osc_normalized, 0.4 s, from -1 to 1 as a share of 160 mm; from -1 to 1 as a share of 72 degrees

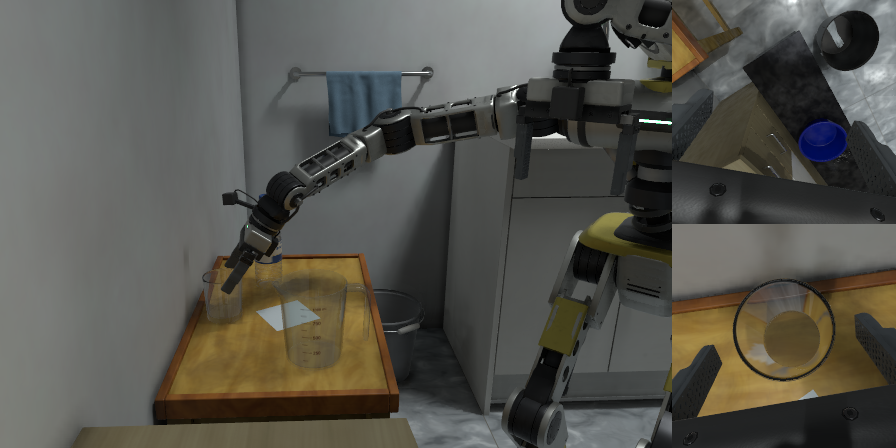R 527 -625 94, 44 -37 -82, -64 -77 0, 110. L 437 -16 378, 0 0 -100, 0 100 0, 110. Camera 1140 230 539, -70 -64 -31, -68 74 0

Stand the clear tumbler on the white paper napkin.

[0.087, -0.077, -0.168, 0.000, 0.000, 0.000, -1.00, 0.000, 0.000, 0.000, 0.000, 0.000, 0.000, -1.00]
